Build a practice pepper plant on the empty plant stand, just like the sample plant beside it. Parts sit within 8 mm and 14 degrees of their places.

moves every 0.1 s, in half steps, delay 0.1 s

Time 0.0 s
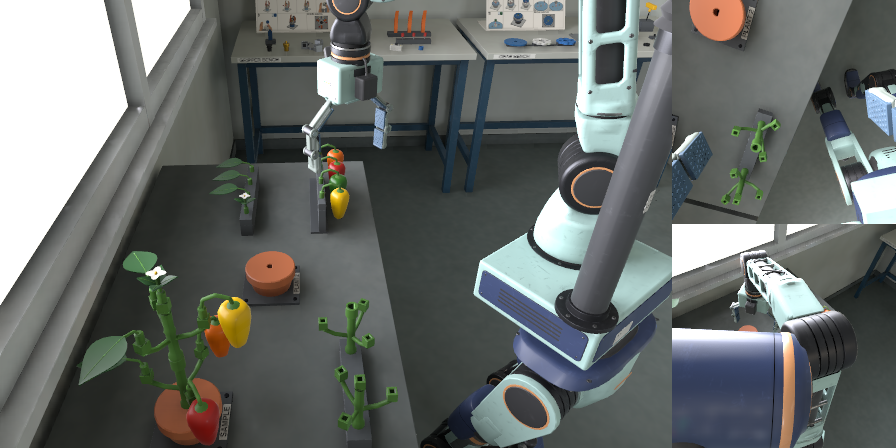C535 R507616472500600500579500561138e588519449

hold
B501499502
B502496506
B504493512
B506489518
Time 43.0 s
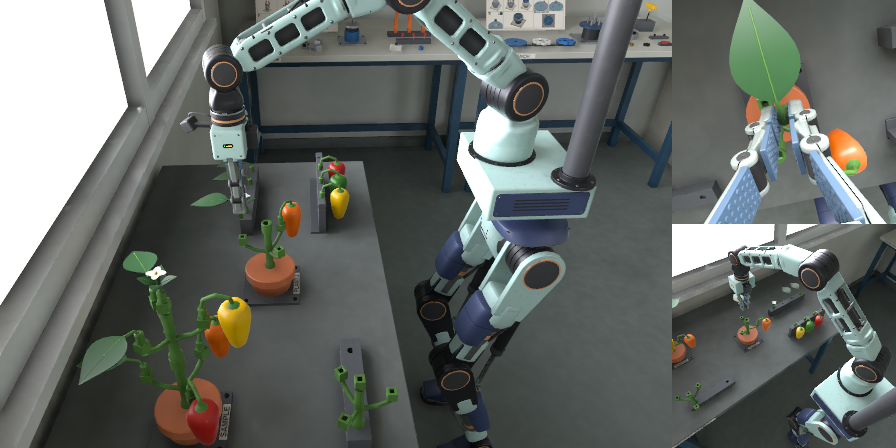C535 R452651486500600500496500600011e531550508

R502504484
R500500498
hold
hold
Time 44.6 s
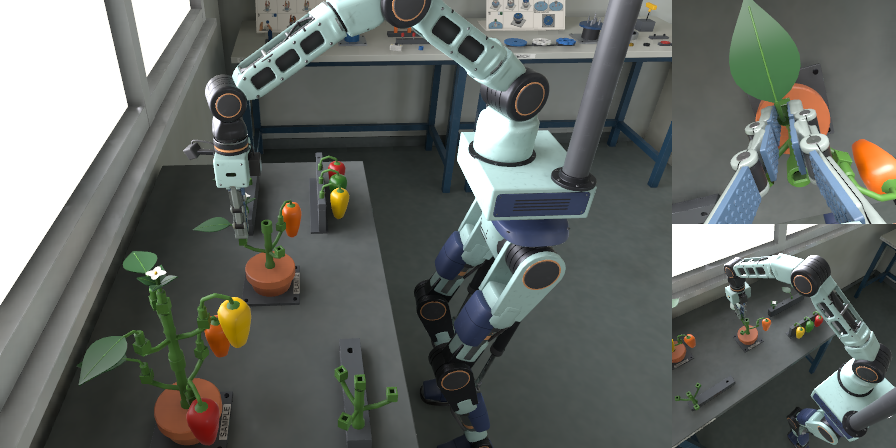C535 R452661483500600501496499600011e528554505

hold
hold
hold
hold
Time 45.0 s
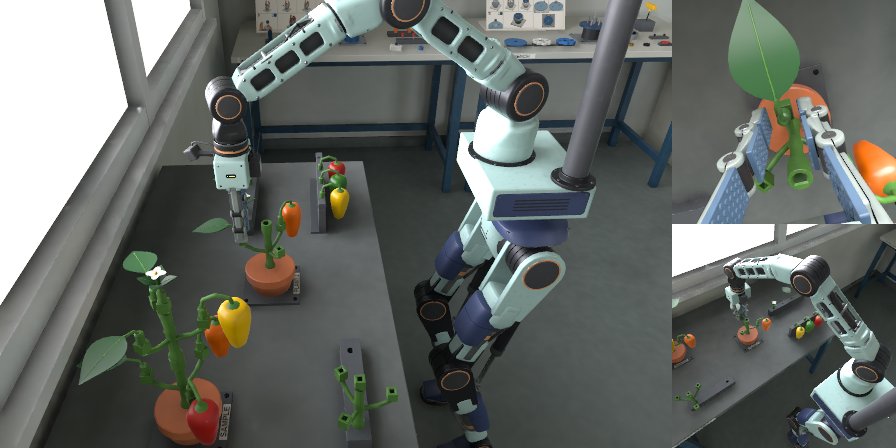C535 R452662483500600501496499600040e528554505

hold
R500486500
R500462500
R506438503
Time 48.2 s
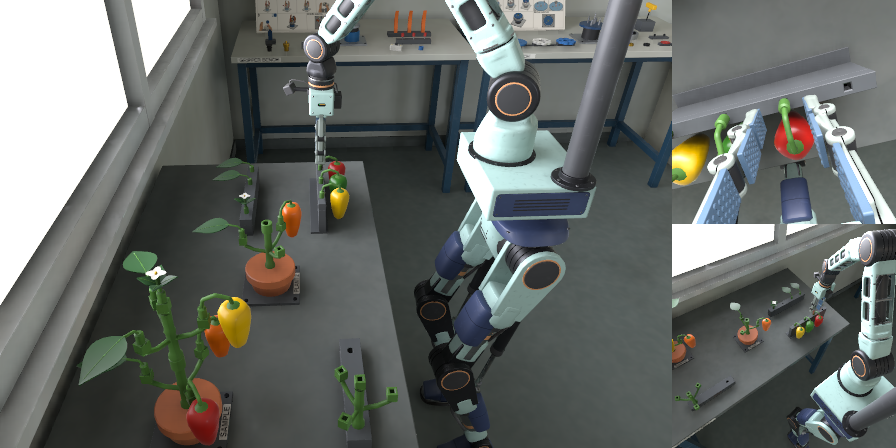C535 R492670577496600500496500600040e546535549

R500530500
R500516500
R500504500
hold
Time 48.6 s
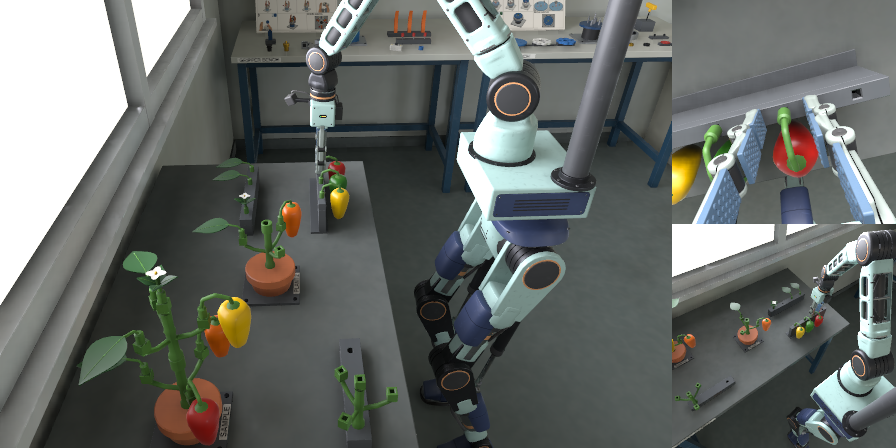C535 R492675577495600500496500600040e543536550

hold
R500500500500500500460
hold
hold
hold
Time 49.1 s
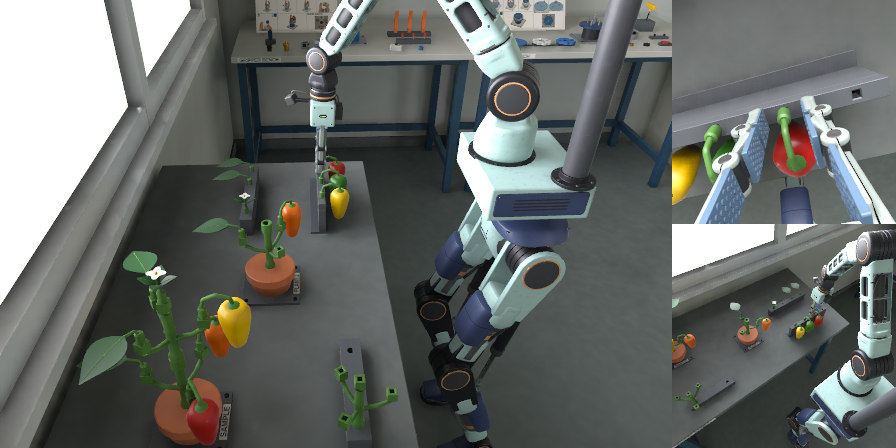C535 R492675577495600500496500600029e544536550

hold
hold
R500496500
R500478500
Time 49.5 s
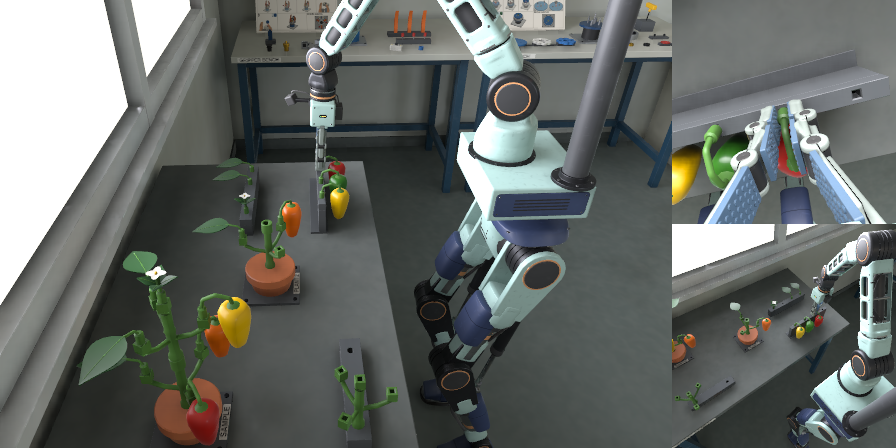C535 R492675577495600500496500600011e544536550

R500452500
R504424498500504502500
R507408491500508500500
R510402477500512498500
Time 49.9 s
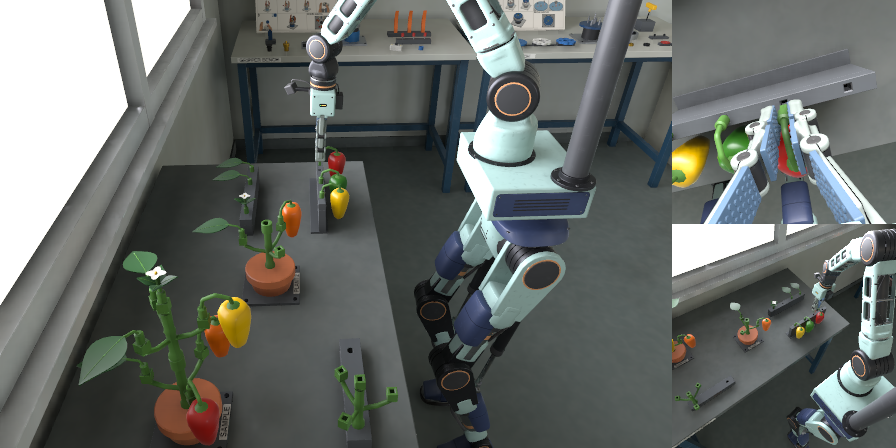C535 R492662576494600500498499600011e553529545

R508406461500516498500
R506420441498520498500
R504432423498524496500
R500450407498526496500
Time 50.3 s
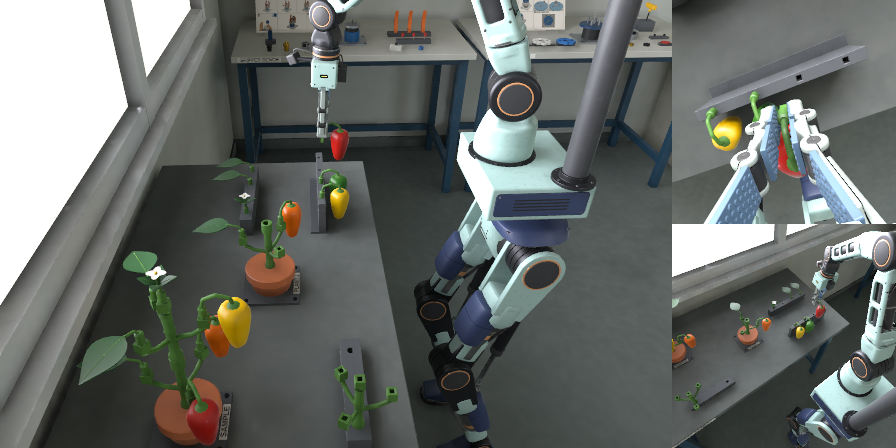C535 R494643566495600500511500599011e565523537

R496466402498526498500
R493478396498528498500
R493488396498530496500
R489496395498532498500
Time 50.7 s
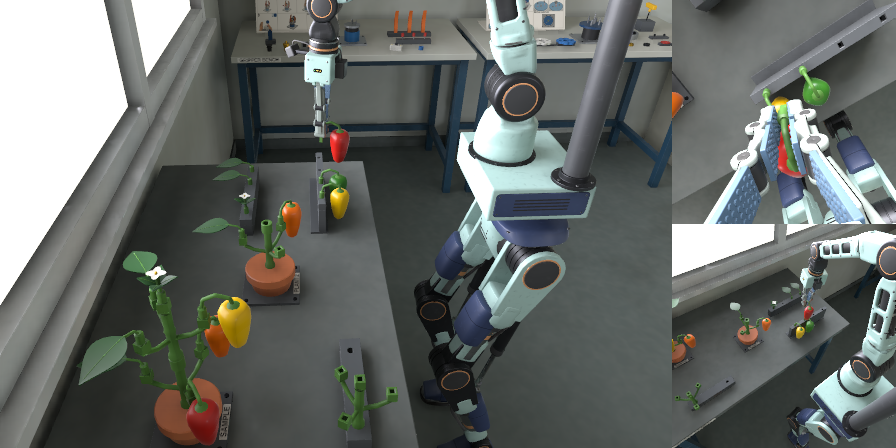C535 R493636545497600500531501595011e569521531

R489502397498532498500
R487508397498530498500
R485512397498530498500
R483516397498532498500
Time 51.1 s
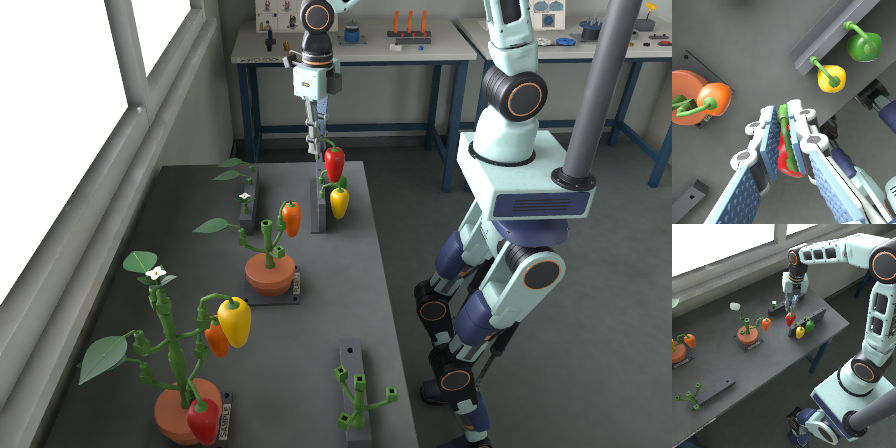C535 R490637522498600500553500585011e566523525

R481520397498530500500
R479522400498528500500
R477526400498528500500
R476528404498526500500
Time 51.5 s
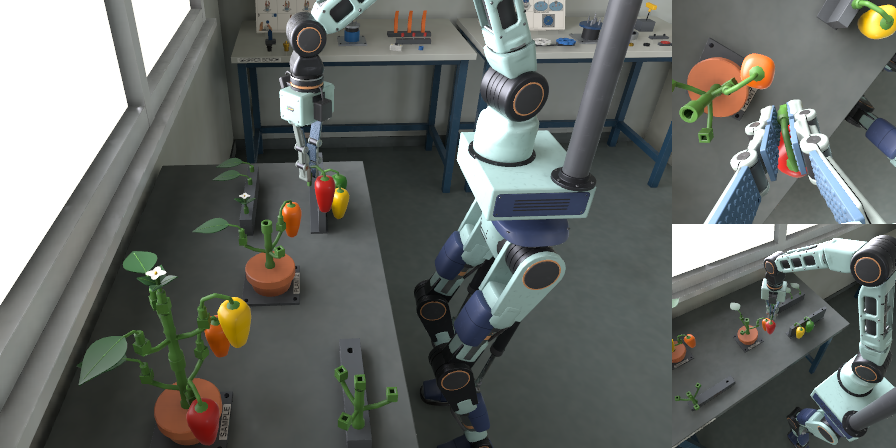C535 R486641502499600500568500573011e560525519

R472530404500524500500
R466532407500522500500
R459536416498518500500
R457532440498512500500
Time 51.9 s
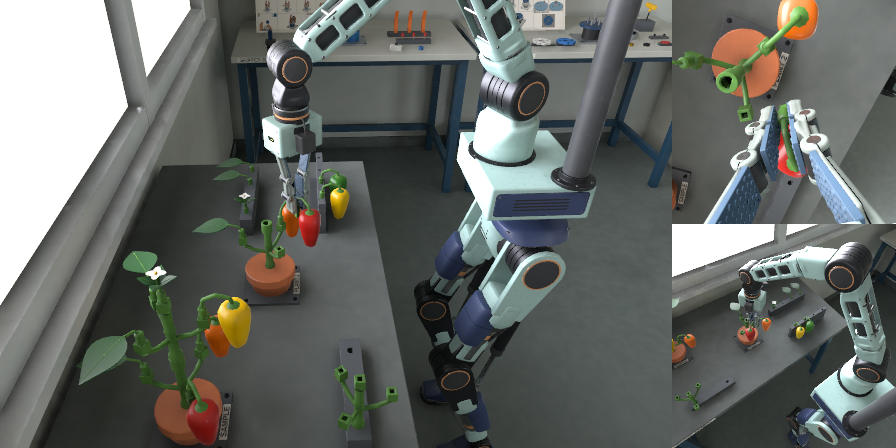C535 R479648479501600501582499558011e548536505

R460522468498508500500
R476510486
hold
hold
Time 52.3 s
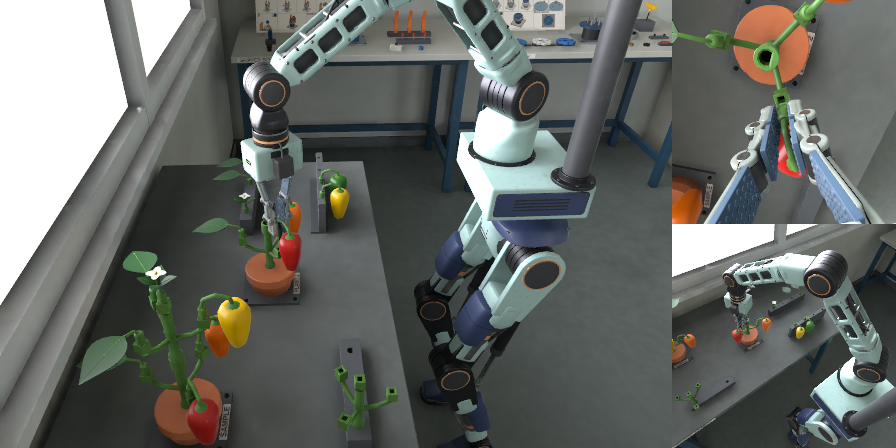C535 R472653473501600500585499553011e543540502

hold
R498514502
R498528502498500500500
R498532502
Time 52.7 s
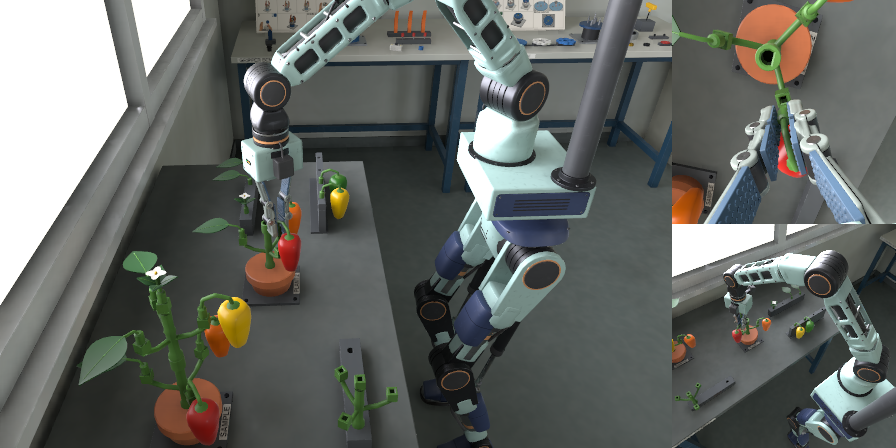C535 R472654473501600500584500554011e542541502

R498526500
R500526500
R500528500
R500518500
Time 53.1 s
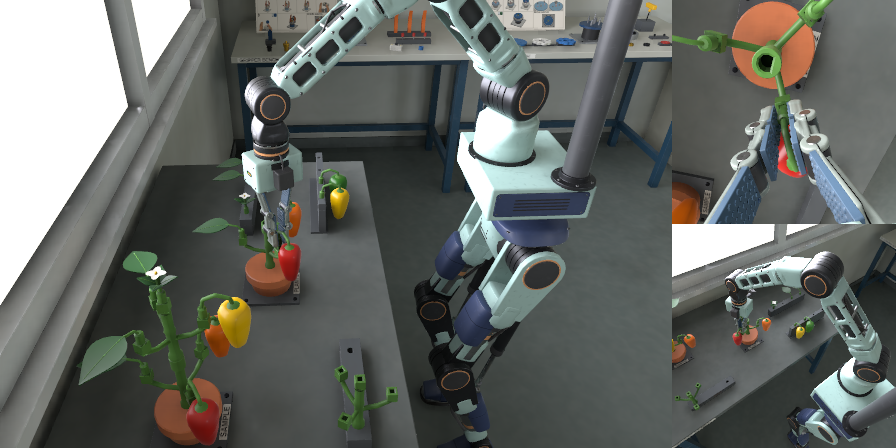C535 R472661473500600499584500554011e540543501

hold
hold
R500504500500500500529
hold
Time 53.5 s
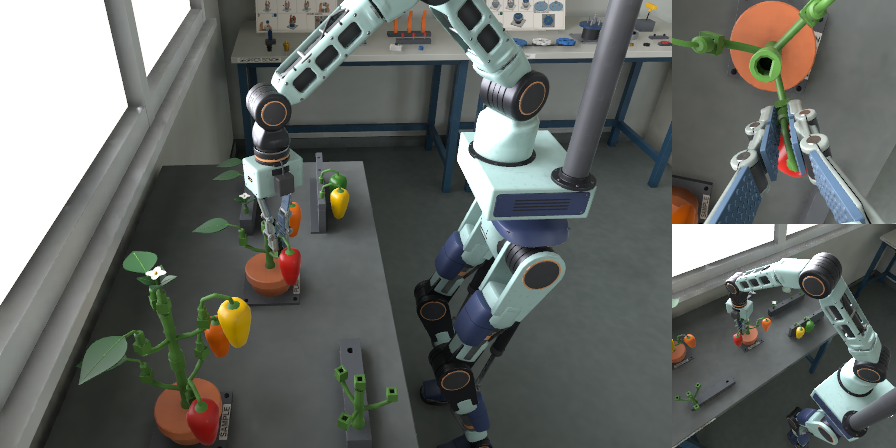C535 R472662473500600499584500554011e540544501

hold
hold
R500498500
hold
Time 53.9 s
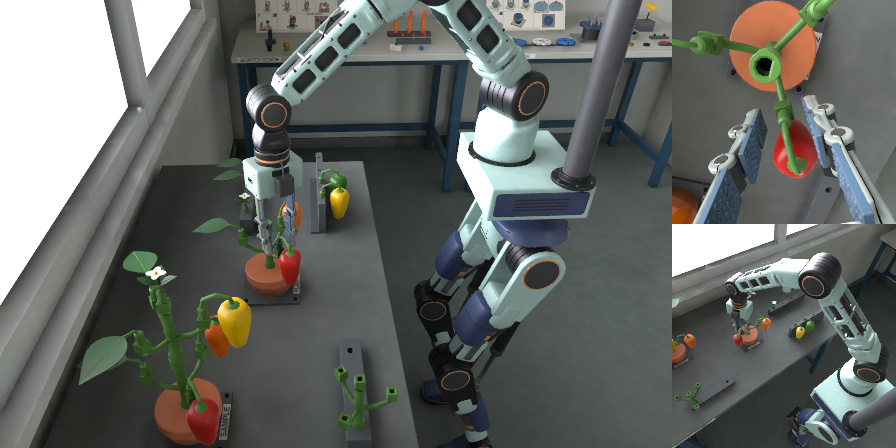C535 R472662473500600499584500554040e540544501

R500486500
R500462500
R502434496500498500500
R505412489500492500500
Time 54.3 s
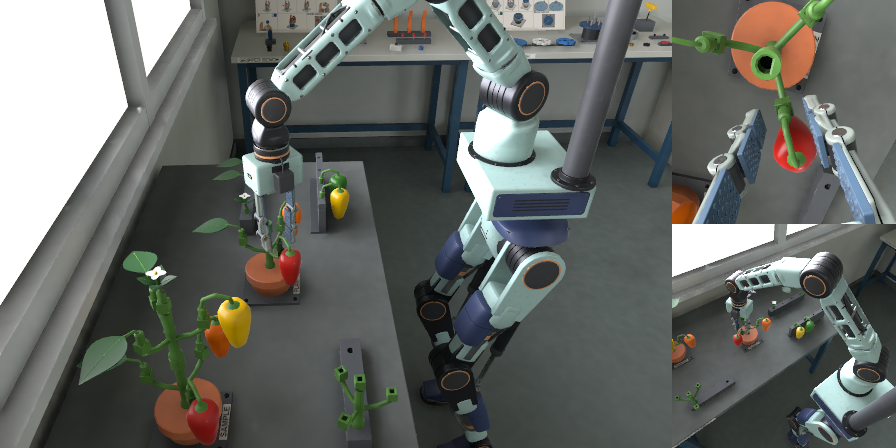C535 R472657473500600499584501554040e543541502

R515416470502486500500
R528432439502478500500
R539462413500470500500
R544484403500466500500
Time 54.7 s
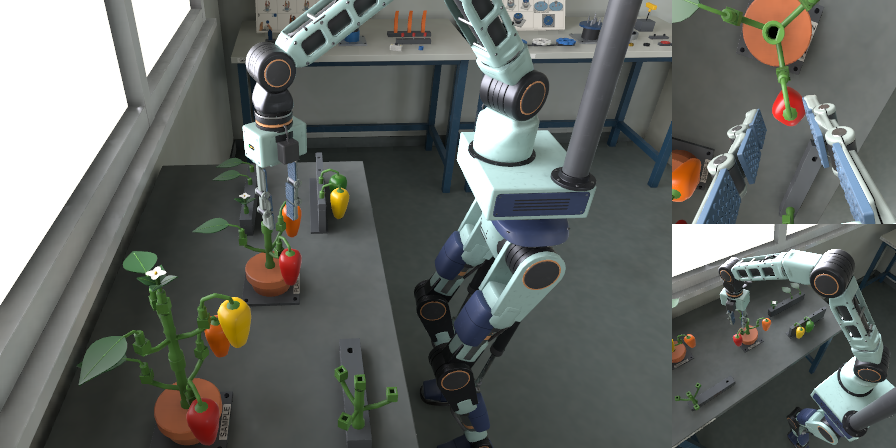C535 R476640464500600499577501564040e549537501

R546500401502462500500
R548510398500458500500
R548516398500458500500
R546518401500458500500
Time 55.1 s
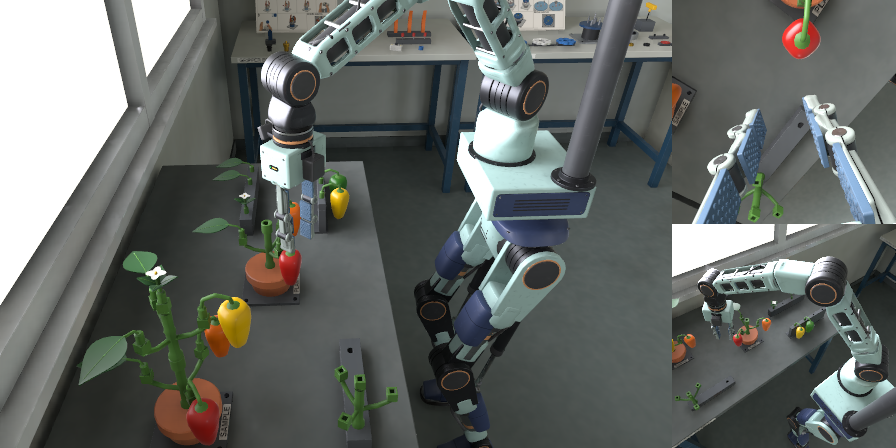C535 R486641442500600500555500584040e550540492

R546520399500458500500
R546522401498458500500
R548524400498458500500
R546526401498460500500
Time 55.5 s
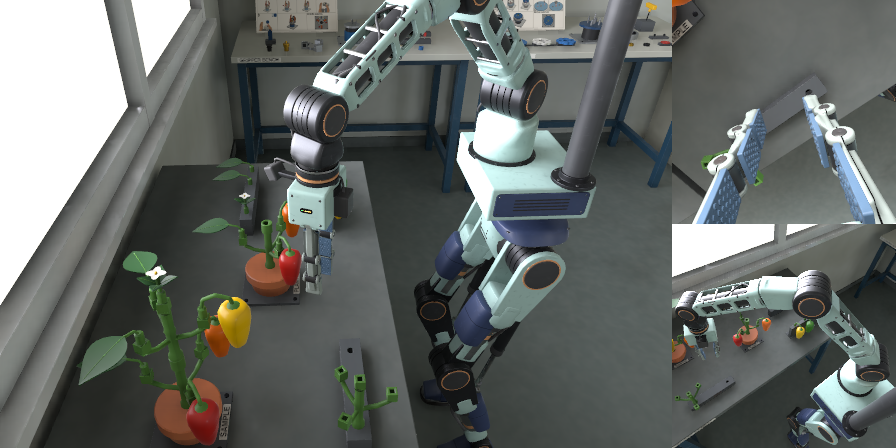C535 R496645420500600500526500597040e550548482

R544526403500466500500
R544524403500470500500
R541520411498476500500
R533516430498484500500
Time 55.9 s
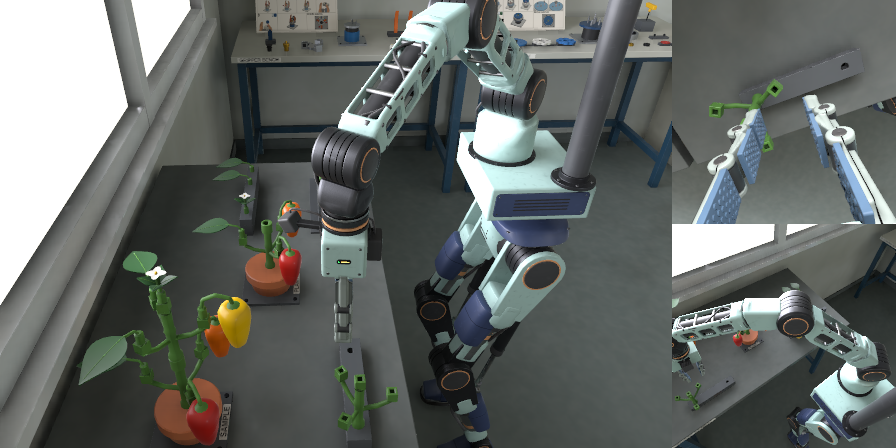C535 R506650399500600501501499600040e551560469

R520508458
R508502483498498500500
R502500496
hold
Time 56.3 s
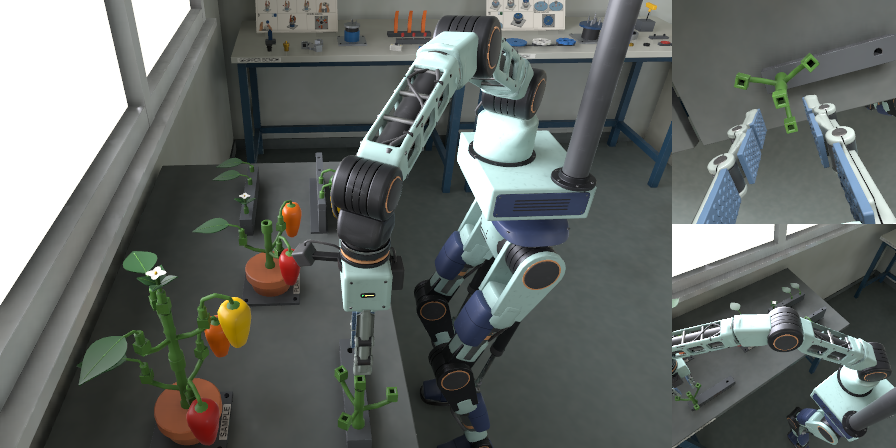C535 R509652391500600500496500600040e552564466

R500500500
R500510500
R500528498
R500548496
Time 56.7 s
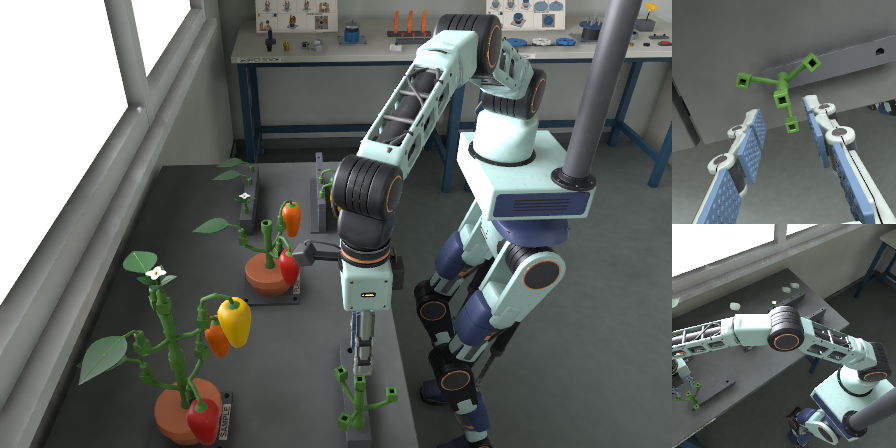C535 R509653391500600500496500600040e552565466

R500558496
R500556498
R500542500
R500524500
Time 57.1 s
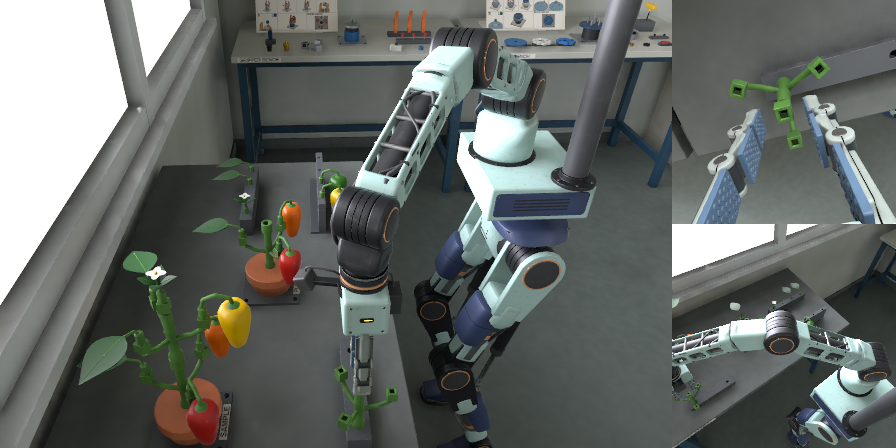C535 R509665391500600500496500600040e550569464

R500508500
R500502500
hold
hold
R500500500500500500460
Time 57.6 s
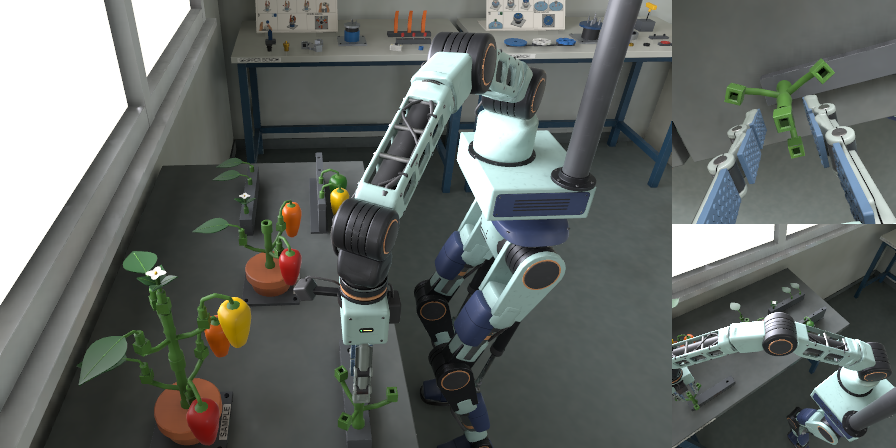C535 R509667391500600500496500600040e550570463

hold
hold
hold
hold
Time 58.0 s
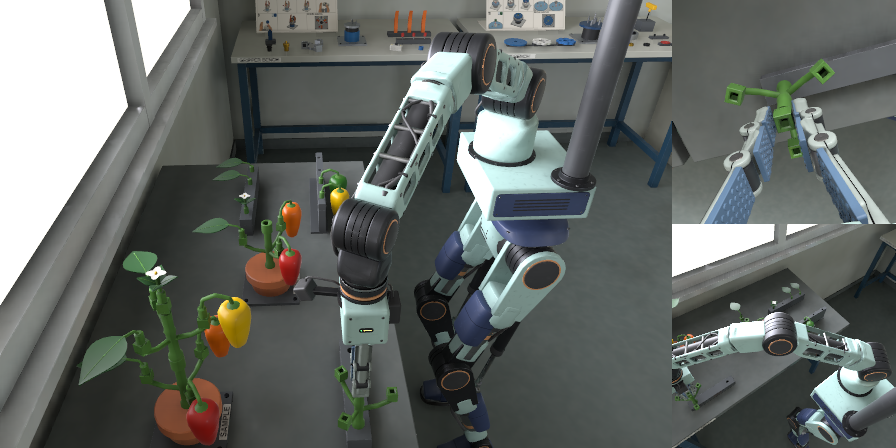C535 R509667391500600500496500600016e550570463

hold
hold
hold
R500488500
R500464500
